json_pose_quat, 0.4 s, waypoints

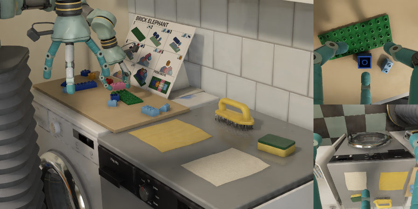R 401 -377 318, 0 0 -100, 0 100 0, 142, tips 0 -82 147, 71 41 147, -71 41 147. L 479 321 83, 20 3 -98, 63 -77 11, 66, tips 0 41 147, 36 -20 147, -36 -21 146. Base. Camera 554 -1562 664, 3 94 -34, 100 -4 -3
{"right": {"position": [0.401, -0.377, 0.318], "rotation": [0.000, -0.001, -1.000, -0.001], "gripper": 0.142, "thumb": [0.000, -0.082, 0.147], "index": [0.071, 0.041, 0.147], "middle": [-0.071, 0.041, 0.147]}, "left": {"position": [0.479, 0.321, 0.083], "rotation": [0.020, 0.934, 0.342, 0.101], "gripper": 0.066, "thumb": [0.000, 0.041, 0.147], "index": [0.036, -0.020, 0.147], "middle": [-0.036, -0.021, 0.146]}, "base": [0.000, 0.000, 0.000]}

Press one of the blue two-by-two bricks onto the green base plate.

{"right": {"position": [0.400, -0.376, 0.318]}, "left": {"position": [0.476, 0.322, 0.059], "rotation": [0.019, 0.934, 0.342, 0.100], "index": [0.035, -0.020, 0.147], "middle": [-0.036, -0.020, 0.146]}}
